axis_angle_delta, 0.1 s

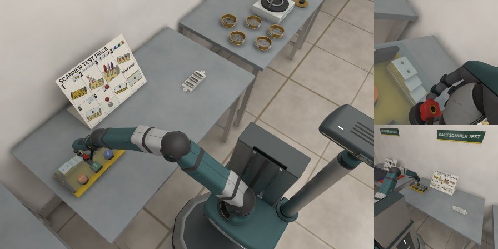R 259 -661 97, 0 0 -100, 27 -96 0, 11, tips 6 28 125, 23 65 126, 6 43 70. Base. Camera 479 13 1301, -45 -29 -85, -61 79 5

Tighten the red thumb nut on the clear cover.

position: 0.0 0.0 0.0; gripper: 0.0; thumb: 1.1 1.0 -0.3; index: -0.6 -0.9 -0.3; middle: 0.0 0.0 0.0
